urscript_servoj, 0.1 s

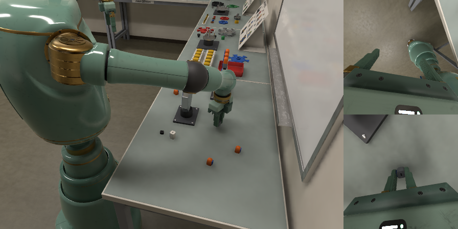R joints 84 21 -112 57 -105 72 -93, 572 -196 35, 1 0 -100, 94 35 1, 21. L joints -33 80 58 128 151 -142 87, 293 437 304, 0 0 -100, 0 -100 0, 110. Torso joints 367. Base. Camera 45 -850 711, 33 72 -61, 91 -42 0
servoj([1.4704, 0.3624, -1.9633, 0.9983, -1.8344, 1.2644, -1.6271]) # right
rq_move(206) # right
servoj([-0.5830, 1.3890, 1.0200, 2.2395, 2.6365, -2.4794, 1.5150]) # left
rq_move(0) # left
set_torso([0.367])
set_base([0.000, 0.000, 0.0000])

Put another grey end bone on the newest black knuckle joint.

servoj([1.5502, 0.3647, -1.9596, 1.0647, -1.8396, 1.3385, -1.5010]) # right
rq_move(255) # right
servoj([-0.5828, 1.3886, 1.0193, 2.2389, 2.6356, -2.4791, 1.5137]) # left
set_base([0.000, 0.000, -0.0002])
